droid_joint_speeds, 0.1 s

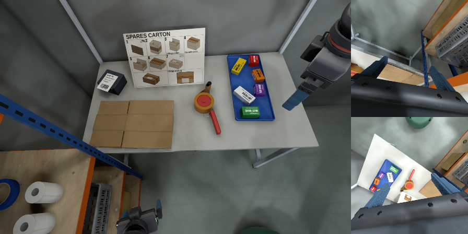R joints 76 59 -55 117 -86 114 -123, 663 -329 501, 0 0 -100, 0 100 0, 110. L joints 25 15 -17 106 28 -99 -6, 809 156 164, 36 -22 -91, 53 85 0, 110. Torso joints 815. Base. Camera 709 31 845, 33 -29 -90, -74 -67 -6

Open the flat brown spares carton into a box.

[0.00, -0.01, -0.01, -0.02, -0.01, 0.00, -0.02, 0.00, 0.01, 0.00, -0.01, -0.03, 0.00, 0.01, 0.00, 0.00, 0.000, 0.031, 0.001, -0.04]
